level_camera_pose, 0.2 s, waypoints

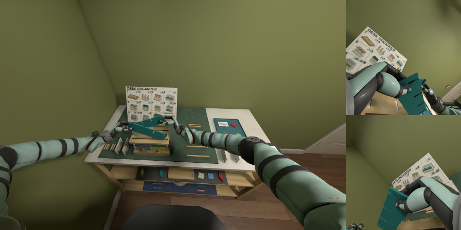R -69 490 482, -100 0 8, 8 -4 100, 1, tips 13 32 104, 19 45 105, 3 46 105. L -224 480 417, 100 -1 -1, -1 0 -100, 0, tips 13 -32 104, 17 -45 105, 3 -45 105. Base. Camera 1544, 0 68 73, 100 0 0
R483623370400500508508496600001t500500500i500500500m500500500 L444620354600499499499500400000t500500500i500500500m500500500 B500500500

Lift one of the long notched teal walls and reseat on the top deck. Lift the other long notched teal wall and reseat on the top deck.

R484624371400500508508495600000t501514495i499491496m501495497 L444621354600499499499500400000t502485494i499509496m500505497
